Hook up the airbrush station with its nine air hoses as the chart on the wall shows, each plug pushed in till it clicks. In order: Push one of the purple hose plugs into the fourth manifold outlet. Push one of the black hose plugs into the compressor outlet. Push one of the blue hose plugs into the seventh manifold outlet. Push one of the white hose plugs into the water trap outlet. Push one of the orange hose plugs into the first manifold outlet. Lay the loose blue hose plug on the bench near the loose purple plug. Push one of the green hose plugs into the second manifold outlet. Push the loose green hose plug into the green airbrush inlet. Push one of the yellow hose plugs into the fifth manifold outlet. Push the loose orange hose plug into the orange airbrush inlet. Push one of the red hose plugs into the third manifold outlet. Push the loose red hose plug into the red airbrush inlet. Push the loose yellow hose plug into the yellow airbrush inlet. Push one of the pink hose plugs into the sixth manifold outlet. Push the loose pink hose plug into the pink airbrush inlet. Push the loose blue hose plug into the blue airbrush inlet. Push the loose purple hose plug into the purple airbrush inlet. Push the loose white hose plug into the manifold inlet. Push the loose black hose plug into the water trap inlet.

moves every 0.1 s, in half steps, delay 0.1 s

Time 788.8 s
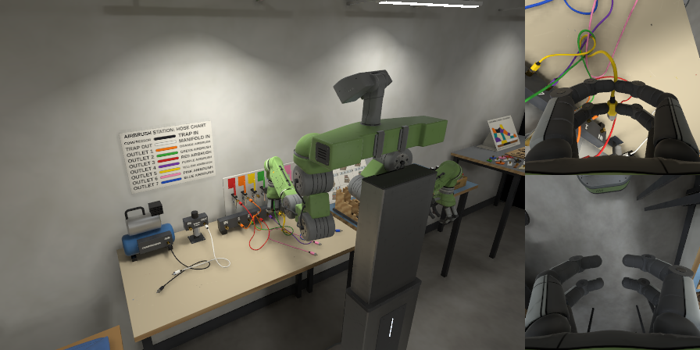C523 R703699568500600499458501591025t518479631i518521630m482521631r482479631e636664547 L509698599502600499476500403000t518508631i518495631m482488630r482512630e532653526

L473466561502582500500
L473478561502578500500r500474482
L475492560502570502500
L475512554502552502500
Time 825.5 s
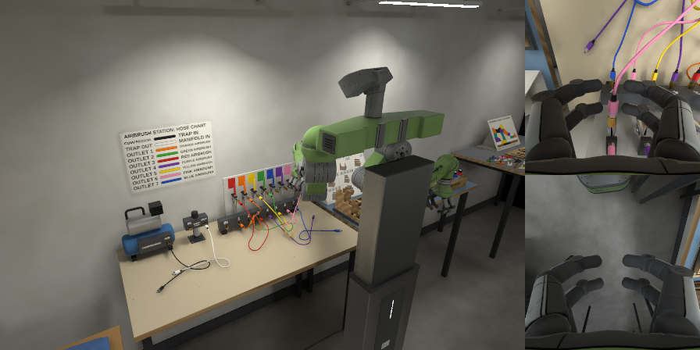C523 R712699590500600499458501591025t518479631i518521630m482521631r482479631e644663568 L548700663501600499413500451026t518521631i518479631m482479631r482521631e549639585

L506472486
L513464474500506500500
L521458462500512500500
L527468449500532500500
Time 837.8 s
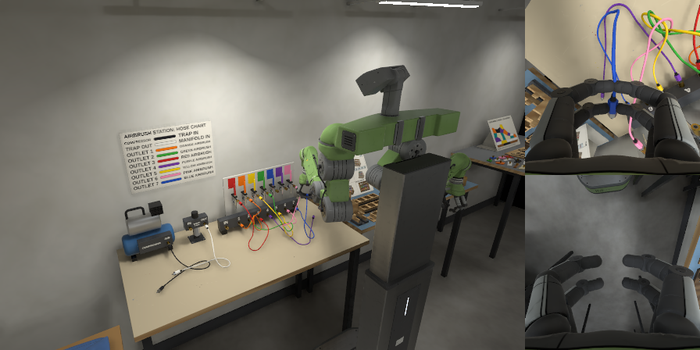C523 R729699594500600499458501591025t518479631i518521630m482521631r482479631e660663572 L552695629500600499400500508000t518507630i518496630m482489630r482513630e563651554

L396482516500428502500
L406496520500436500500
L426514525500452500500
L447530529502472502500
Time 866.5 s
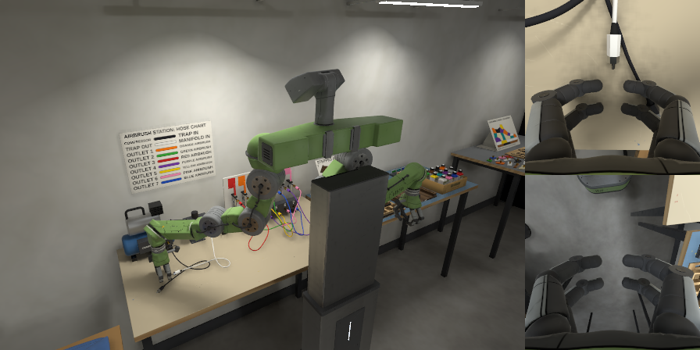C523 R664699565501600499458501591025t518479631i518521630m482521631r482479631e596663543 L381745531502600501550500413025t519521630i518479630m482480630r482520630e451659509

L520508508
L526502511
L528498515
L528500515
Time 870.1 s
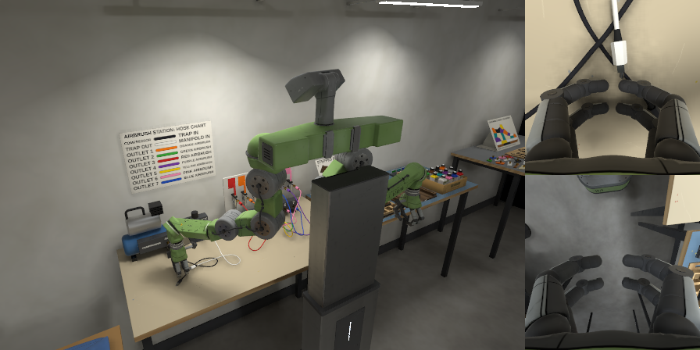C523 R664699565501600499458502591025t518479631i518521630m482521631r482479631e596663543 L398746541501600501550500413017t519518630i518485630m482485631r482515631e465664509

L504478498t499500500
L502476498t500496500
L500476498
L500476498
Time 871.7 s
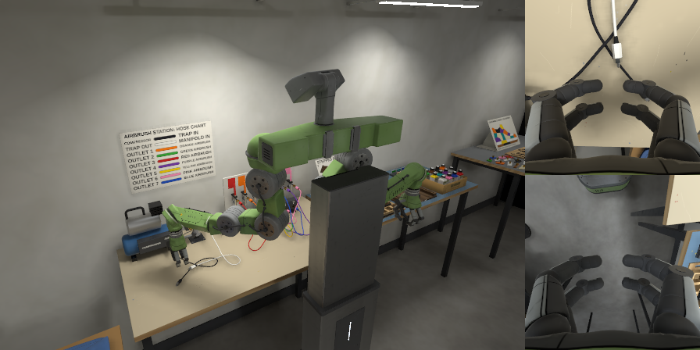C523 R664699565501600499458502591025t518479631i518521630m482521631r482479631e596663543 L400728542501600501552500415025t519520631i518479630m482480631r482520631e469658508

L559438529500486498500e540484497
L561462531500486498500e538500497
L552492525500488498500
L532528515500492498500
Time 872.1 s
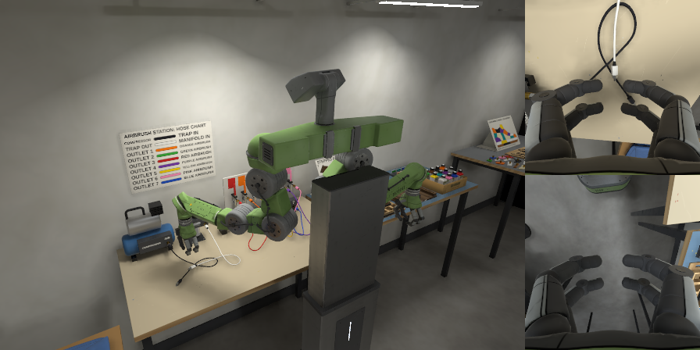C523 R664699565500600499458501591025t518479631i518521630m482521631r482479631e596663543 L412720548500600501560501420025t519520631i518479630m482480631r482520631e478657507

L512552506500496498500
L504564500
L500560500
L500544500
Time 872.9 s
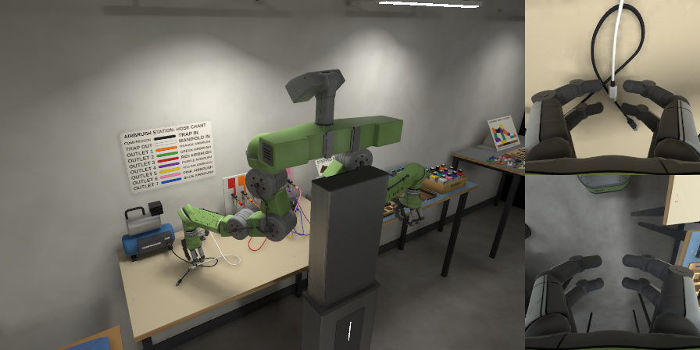C523 R664699565500600499458501591025t518479631i518521630m482521631r482479631e596663543 L414736549501600501562500421025t519520631i518479630m482480631r482520631e477662508

hold
hold
hold
L502508500
L504518502500498500500
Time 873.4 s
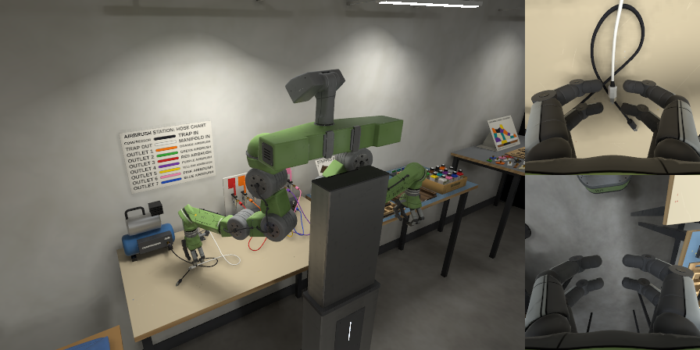C523 R664699565501600499458501591025t518479631i518521630m482521631r482479631e596663543 L414737549501600501562500421025t519520631i518479630m482480631r482520631e478662508

L504530502
L504536502500498500500
L504536500
L502528500t500497500i500503500m500503500r500497500
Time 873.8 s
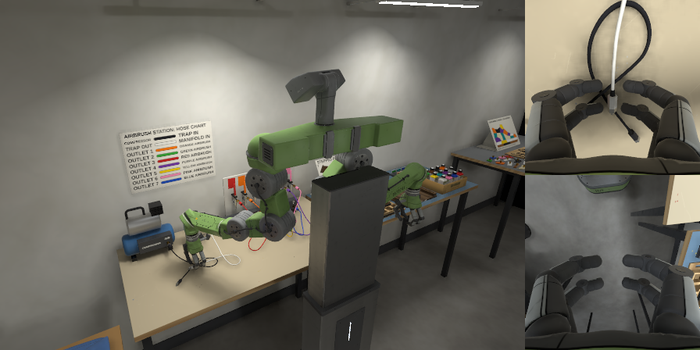C523 R664699565500600499458501591025t518479631i518521630m482521631r482479631e596663543 L414744549502600501563499422025t519520631i518479630m482480631r482520631e477664509

L502520498t500495500i500505500m500505500r500495500
L500510498r500495500
L502506498t500496500i500505500m500505500r500495500
Li500505500m500499500r500495500
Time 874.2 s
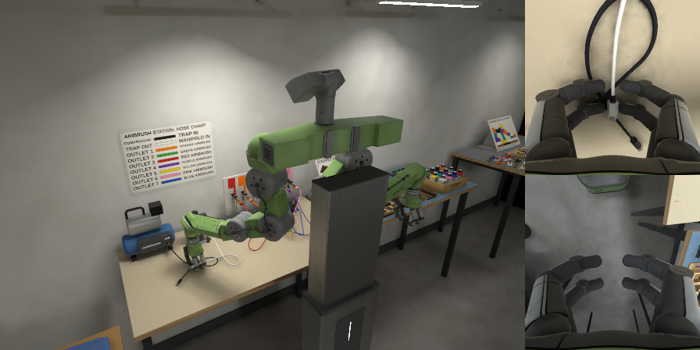C523 R664699565500600499458501591025t518479631i518521630m482521631r482479631e596663543 L414747550501600501563500422016t519516631i518484630m482482631r482516631e477666509

Lt500497500i500505500m500499500r500495500
Lt500497500i500505500r500495500
Lt500497500i500505500r500495500
Lt500496500i500505500r500495500
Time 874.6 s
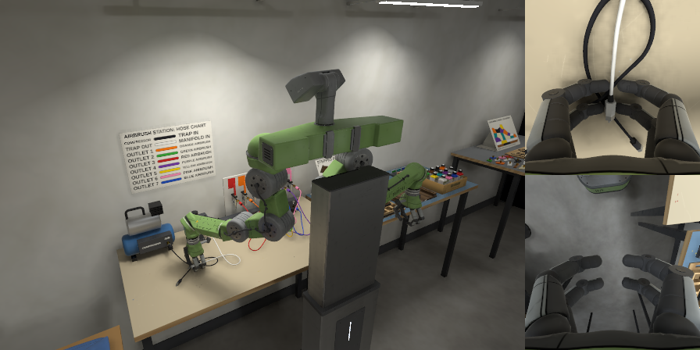C523 R664699565500600499458501591025t518479631i518521630m482521631r482479631e596663543 L414747550501600501563500422008t519513631i518489631m482481630r482511631e477666509

Lt500496500i500505500m500500501r500495500
Lt500496500i500505500r500500499
Lt500495499i500506499r500501499
Lt500500499i500502499r500498499
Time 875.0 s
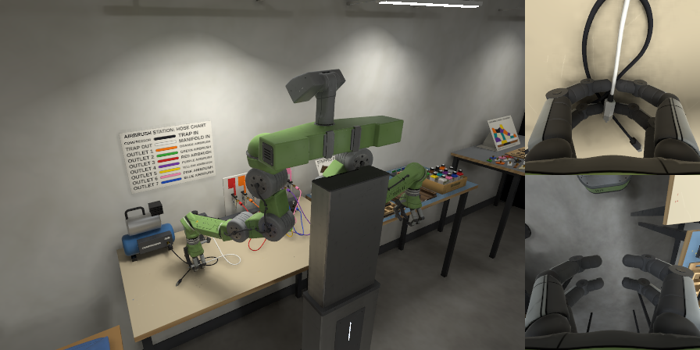C523 R664699565500600499458501591025t518479631i518521630m482521631r482479631e596663543 L414747550501600501563500422003t519511632i518491632m482480630r482508631e477666509

L502502496t500493494i500512492m500511495r500487493
L502498496t500486489i500522483m500521488r500478485
L502494498t500481486i500527477m500527482r500473479
L502488498t499482487r500475480
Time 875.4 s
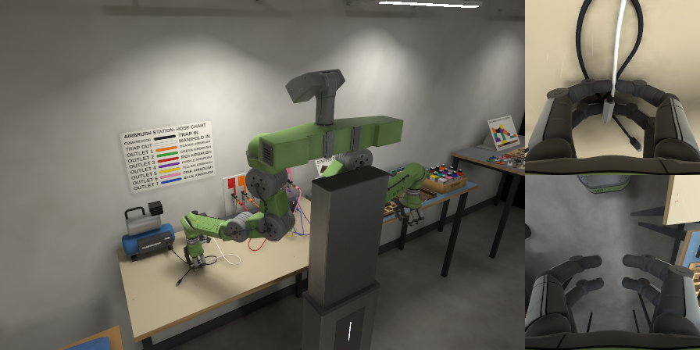C523 R664699565501600499458501591025t518479631i518521630m482521631r482479631e596663543 L414747549501600501563500422001t519509630i518493630m482482629r482505629e477666509

L502480498i500526480m500526484
L500474498m500525485
L500474498i500527480m500518489r500482486
L500476498t500486490i500523484m500514493r500485490
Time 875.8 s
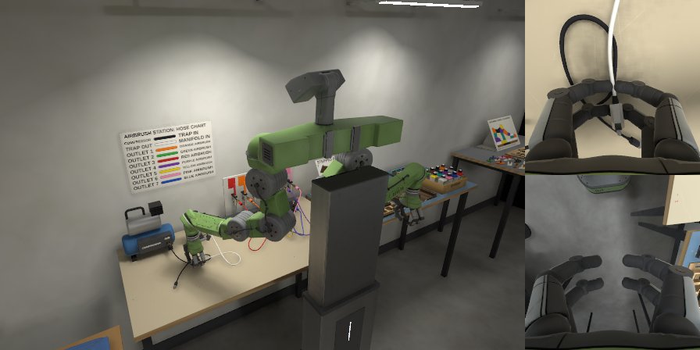C523 R664699565501600499458501591025t518479631i518521630m482521631r482479631e596663543 L415743549501600501563500422000t518508630i518493630m482489626r482499626e477665508

L500486498t501489493i500518489m500509496r500490494
L500494500t501491495i500515492m500506498r500493496
hold
Lm500507497
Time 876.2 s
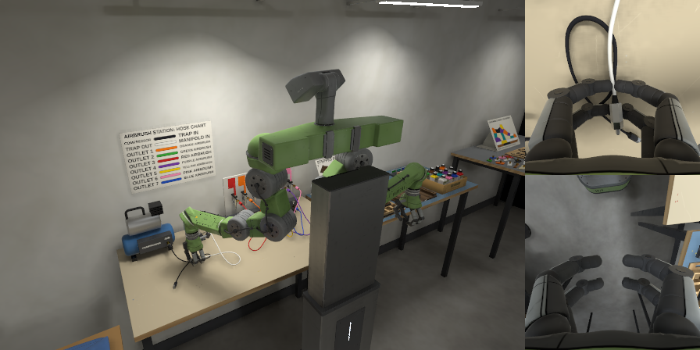C523 R664699565501600499458501591025t518479631i518521630m482521631r482479631e596663543 L414740549501600501563500422000t519509631i518493631m482488628r482499627e478663508

Li500516491m500508497
Lr500492495
L502498498t500492495i500513492m500506497r500495496
Lt500500497i500503496m500501500r500505500
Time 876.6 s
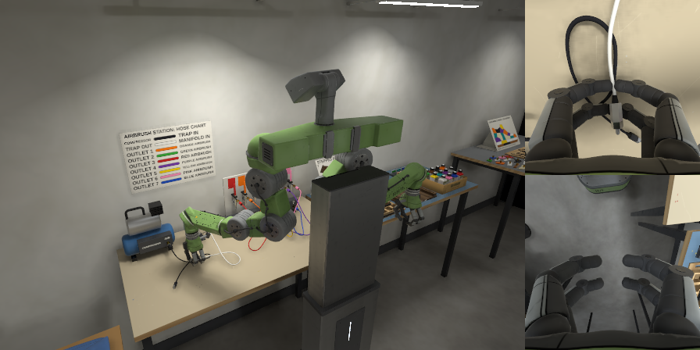C523 R664699565501600499458501591025t518479631i518521630m482521631r482479631e596663543 L415740549501600501563500422000t519509631i518493631m482488628r482499628e478663508

L500496498t500509500i500491499m500494502r500517502
L500494498t500511500i500487500m500491503r500520503
L502492500t500511501i500485500r500517502
L502490500t500505500i500492501m500495501r500509501
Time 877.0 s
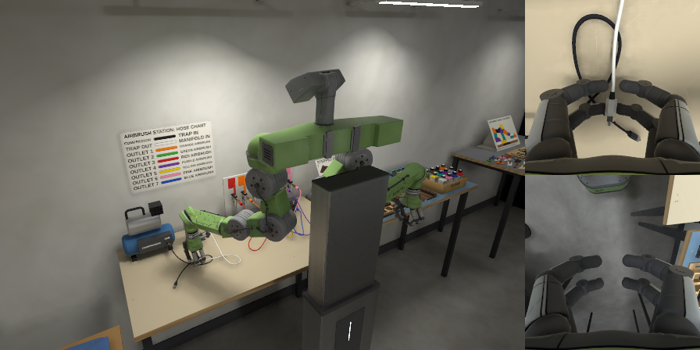C523 R664699565501600499458501591025t518479631i518521630m482521631r482479631e596663543 L415739549501600501563500422017t519518631i518485630m482483630r482515630e478663508

L500490498
L500492498
L500492498
L500492498
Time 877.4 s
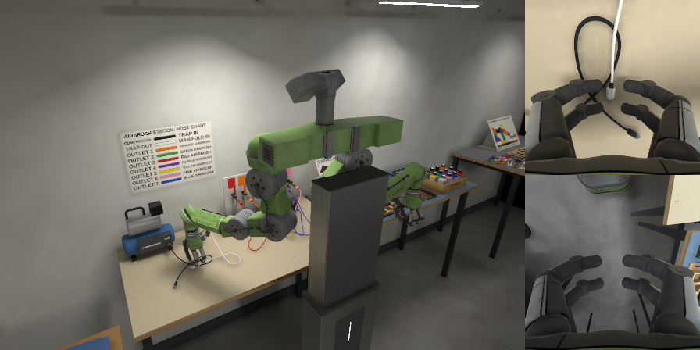C523 R664699565501600499458501591025t518479631i518521630m482521631r482479631e596663543 L415738549501600501563500422026t519521630i518479631m482480631r482520631e478663508

L500494498
L500494500
hold
hold
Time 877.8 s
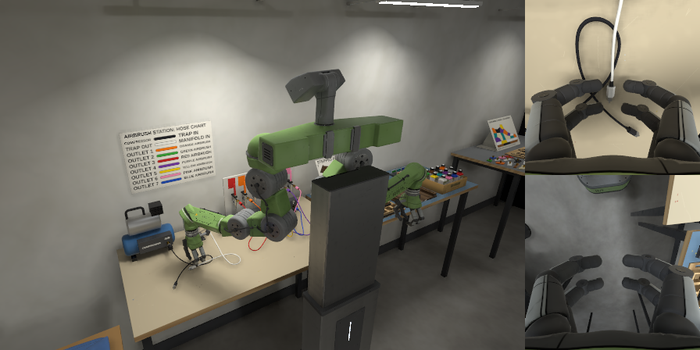C523 R664699565501600499458501591025t518479631i518521630m482521631r482479631e596663543 L415736549501600501563500422026t519521630i518479631m482479631r482521631e478662508

hold
L498504498512504488500t500497499i500502499m500502499r500498499
L496512496523506474500t500495499i500505498m500505498r500495498
L494522496525508466500t500498500i500501500m500501500r500499500
L494528498525510468500t500498500i500504499m500504499r500496499
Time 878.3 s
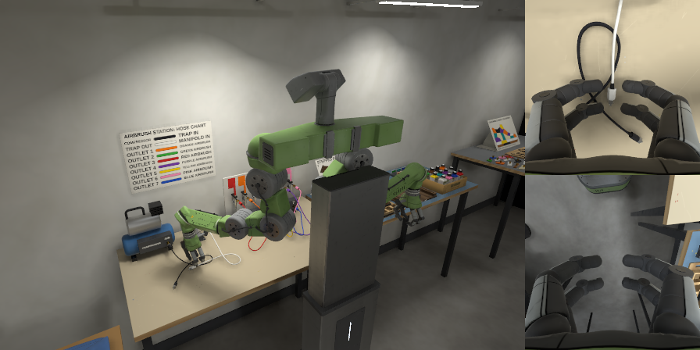C523 R664699565500600499458501591025t518479631i518521630m482521631r482479631e596663543 L415738550511599509561500421022t519518630i518481630m482481630r482519630e474662508

L494530498516506480500t500501501i500499501m500499501r500501501
L498530496t500499501i500502501m500502501r500498501
L502520498t500497501i500504501m500504501r500496501
L504510498500500500500t500496500
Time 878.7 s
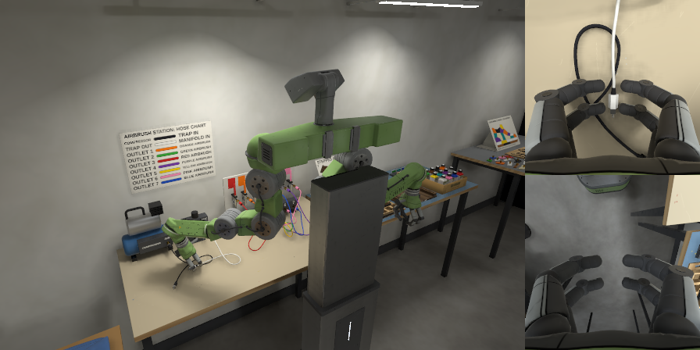C523 R663699565501600499458501591025t518479631i518521630m482521631r482479631e596663543 L413744550527595519557500418019t519517630i518482630m482483630r482517630e465662509

L504504498t500496500i500505500m500505500r500495500
Lt500496500i500505500m500505500r500495500
Li500505500m500505500r500495500
Lt500497500i500505500m500501499r500501500
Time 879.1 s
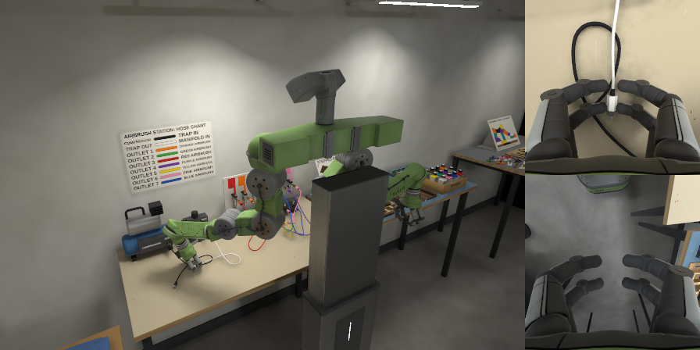C523 R664699565500600499458501591025t518479631i518521630m482521631r482479631e596663543 L414745550526595519557501418009t519513631i518488631m482485631r482513631e465662509

Lt500496500i500505500
Lt500496500i500505500r500501499
Lt500496500i500505500
Lt500496500i500505500m500501500
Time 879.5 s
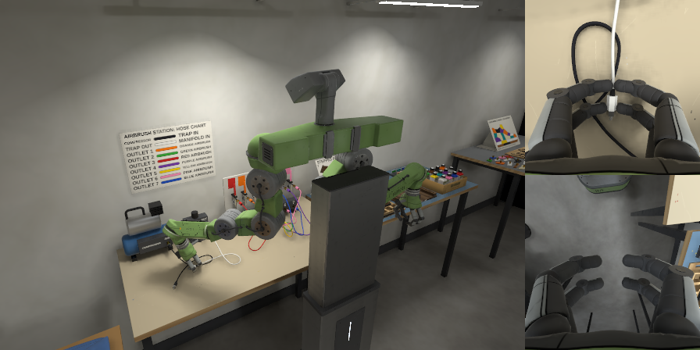C523 R664699565501600499458501591025t518479631i518521630m482521631r482479631e596663543 L414745550526595519557501418000t519508631i518493631m482485631r482513631e465662509

L502496496500498500500t500496499i500506499m500501500
L504490494500496500500t500495499m500501500
L510484486500490500500t500495499m500501500
L516480476500482500500t500494498
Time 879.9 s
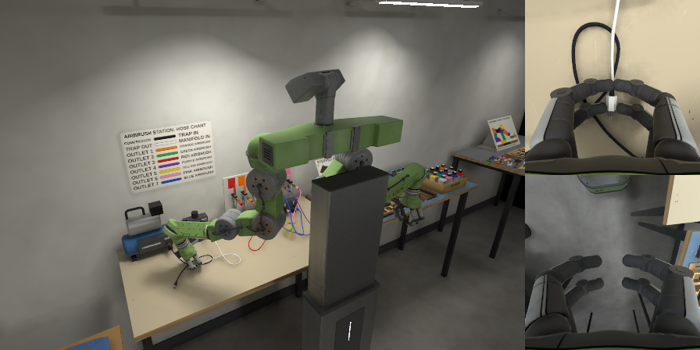C523 R664699565501600499458502591025t518479631i518521630m482521631r482479631e596663543 L414744549526595519558501419000t519507632i518495633m482485631r482513630e466662508

L525486464500478498500t500498498i500504497m500501500r500499500
L527496461500480498500t499494495i500510493m500507497r500493497
L521508470500486500500i500511493
L514516482500492500500t500493495i500509493m500507496r500493496
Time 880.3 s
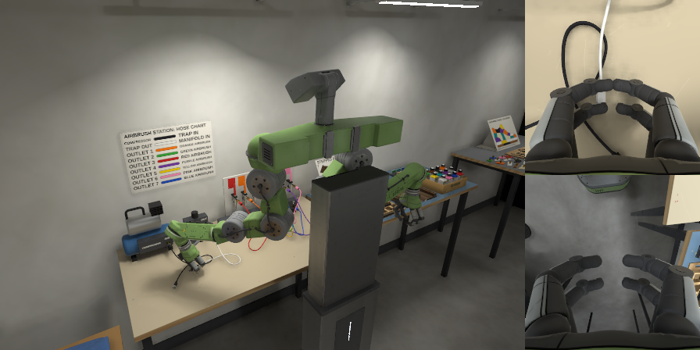C523 R664699565501600499458501591025t518479631i518521630m482521631r482479631e596663543 L419742542523595523570501429000t518506632i518495632m482489629r482510629e475663502

L506516490t500493495i500510493m500505498r500496498
L502514494
L502510498t500499497i500503496m500497501r500502501
Lt500510499i500490498m500487503r500511502
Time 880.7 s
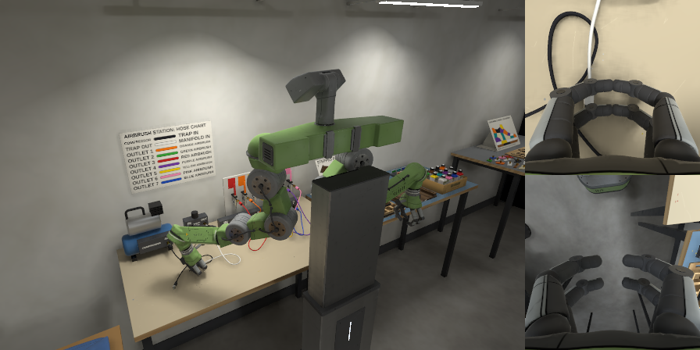C523 R664699565500600499458501591025t518479631i518521630m482521631r482479631e596663543 L420745540522595524572501431000t518505631i518495632m482494627r482507627e476664502

Lt500518501i500482499m500483503r500517503
Lt500518502i500482501m500485503r500516503
Li500487501
hold
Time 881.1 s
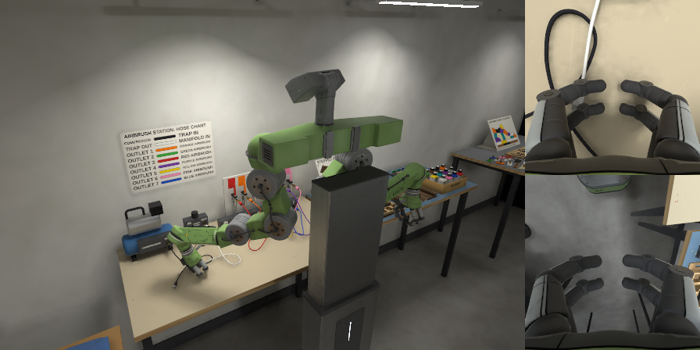C523 R664699565501600499458501591025t518479631i518521630m482521631r482479631e596663543 L420746540522595524572500430024t518521632i518481630m482479630r482520630e476664502

Lm500498500
Lt500500499r500502500
hold
hold
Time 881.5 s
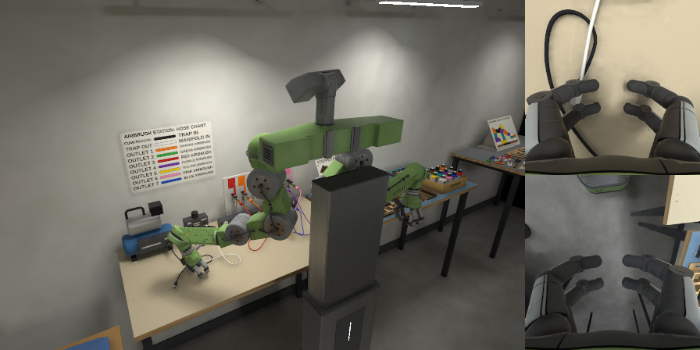C523 R664699565500600499458501591025t518479631i518521630m482521631r482479631e596663543 L420745540522595524572500430034t518525632i518475631m482476631r482524631e476664502

Lt500500499
Lr500501500
L502500498
L502498498
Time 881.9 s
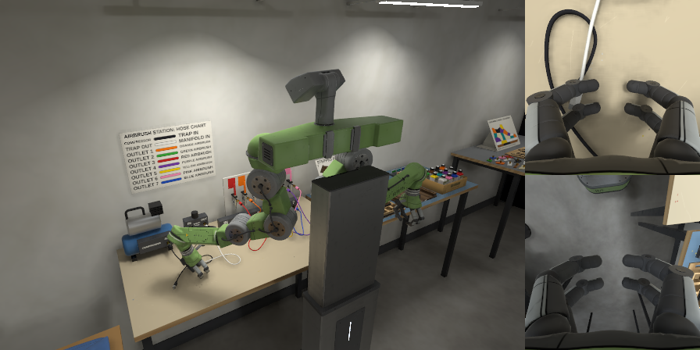C523 R664699565501600499458501591025t518479631i518521630m482521631r482479631e596663543 L420745540522595524572500430034t518525631i518475631m482475631r482525630e476664502

L502490498
L500478500498500502500t500497500i500503500m500503500r500498500
L502466502488500512500t500495500i500505500m500504500r500495500
L504460506478500522500
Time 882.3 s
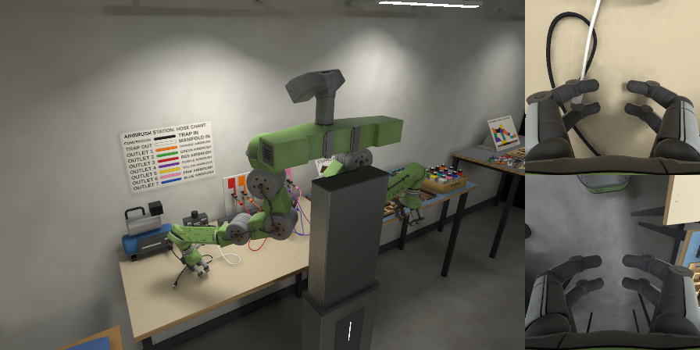C523 R664699565501600499458501591025t518479631i518521630m482521631r482479631e596663543 L420743540522595523572500431033t518525630i518475631m482476631r482526630e477663501

L506466506471500527500t500500499i500503499m500503499r500498499
L506476506469500527500t500496498i500508496m500509496r500492497
L504488504482500518500t500502500i500501500m500501500r500499500
L500496502494500506500t500497499i500506498m500506498r500494498
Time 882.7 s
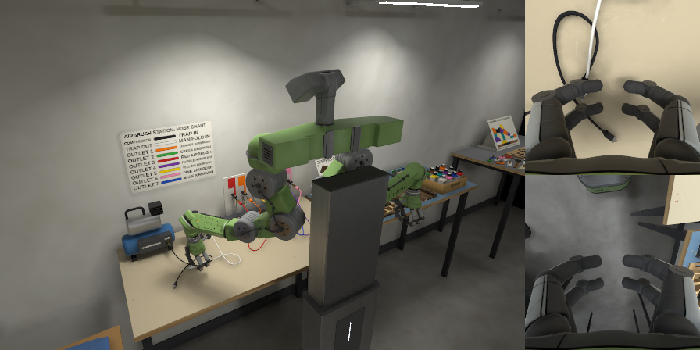C523 R664699565501600499458501591025t518479631i518521630m482521631r482479631e596663543 L421737541504600504572500430024t518521630i518481630m482481629r482521629e485661502

L498500498t500501501i500496502m500496502r500502502
Lt500500501
Lr500503502
hold
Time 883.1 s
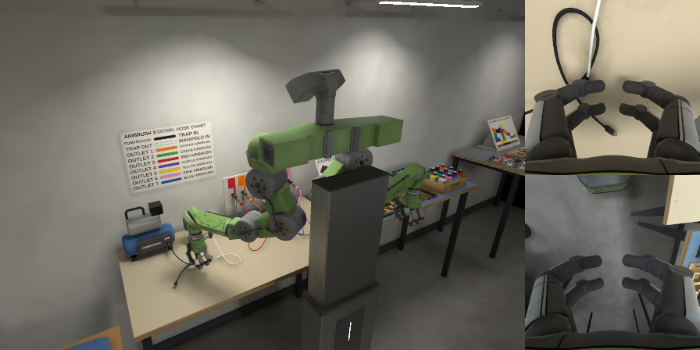C523 R664699565501600499458501591025t518479631i518521630m482521631r482479631e596663543 L421736541501600501572500431022t518520630i518481630m482482630r482519630e486661502

L496498502504504496500t500498500i500502500m500501500r500498500
L488498508510508490500t500495499i500506498m500506498r500494498
L476502516516514482500t500498500i500501500m500501500r500499500
L464504523523520474500t500496499i500504498m500505498r500495498
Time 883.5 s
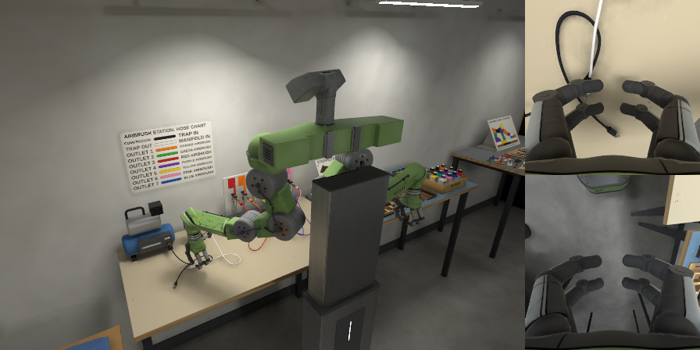C523 R664699565500600499458501591025t518479631i518521630m482521631r482479631e596663543 L420736542504600505570500428021t518519630i518481630m482481630r482518630e483661503

L462502523523520474500t500501501i500499501m500499501r500501501
L468500519518518478500
L482500512512512486500
L494498504
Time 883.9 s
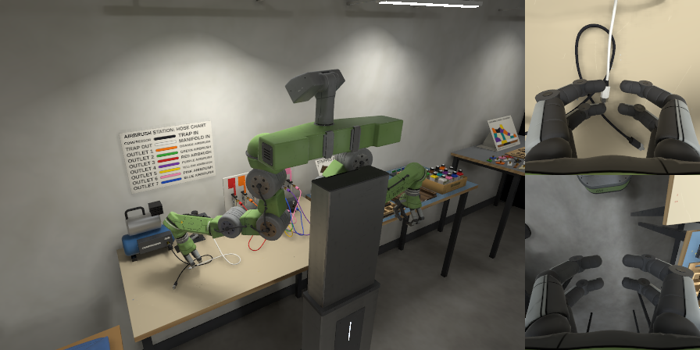C523 R664699565500600499458501591025t518479631i518521630m482521631r482479631e596663543 L413737547524596517559500419018t518517631i518483630m482483630r482516630e467659508

hold
hold
hold
hold
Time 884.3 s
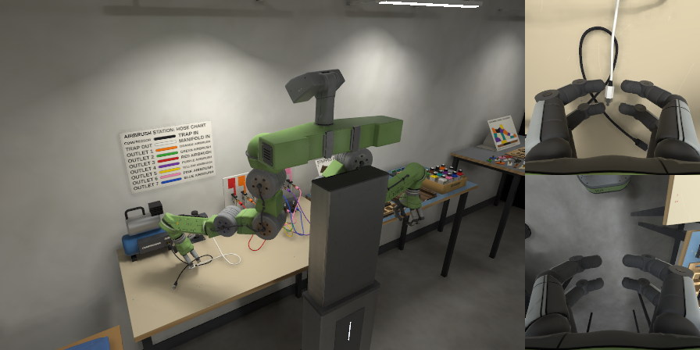C523 R664699565500600499458501591025t518479631i518521630m482521631r482479631e596663543 L412737548526595519557500418019t518518631i518482630m482482630r482517631e465658508

Lt500506506i500494506m500494506r500507506
Lt500519514i500476516m500476516r500524516
Lt500540517i500456517m500456517r500544517
Lt500547510i500451510m500451510r500549510
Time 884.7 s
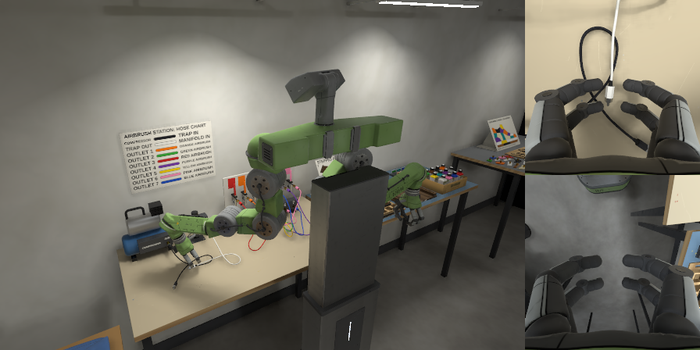C523 R664699565501600499458502591025t518479631i518521630m482521631r482479631e596663543 L412737548526595519557500418033t518524637i518476637m482476637r482524637e465658508

Lt500533503r500535501
Lt500519498i500483498m500483498
hold
Lt500504499i500498499m500498499r500502499
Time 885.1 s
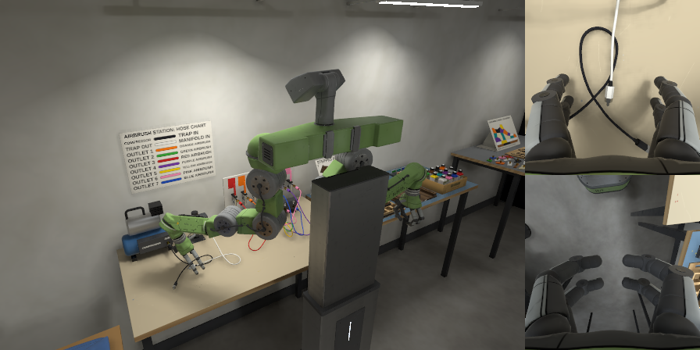C523 R664699565501600499458501591025t518479631i518521630m482521631r482479631e596663543 L412737548526595519557500418126t518570648i518428648m482428647r482572647e465658508

Lt500496499i500502499m500502499r500498499
Lt500489500i500508500m500508500r500492500
L500498498500502500500t500488500i500511500m500512500r500488500
L498498498500504500500t500490500i500511500m500512500r500488500
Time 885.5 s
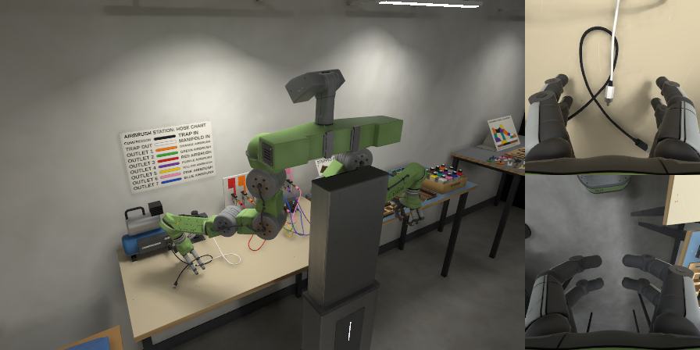C523 R664699565501600499458501591025t518479631i518521630m482521631r482479631e596663543 L412737548526595519557500418122t518568647i518430647m482430647r482570647e465658508

L498498500500506500500t500494500i500510500m500511500r500489500
L500498500500506500500t500495500i500510500m500511500r500489500
L500498500500506500500t500496500i500511500m500511500r500489500
L500498500500504500500t500495500i500510500m500511500r500489500
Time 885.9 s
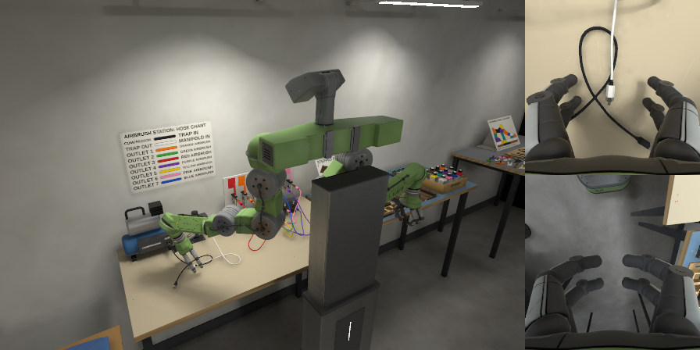C523 R664699565501600499458501591025t518479631i518521630m482521631r482479631e596663543 L411736548527595518554500416098t518557647i518443647m482444647r482556647e464658509

L500498500500504500500t500493500i500511500m500511500r500489500
L498498498500506500500t500492500i500511500m500511500r500488500
L498498498500506500500t500492500i500511500m500512500r500488500
L500500498500504500500t500492500i500511500m500512500r500488500
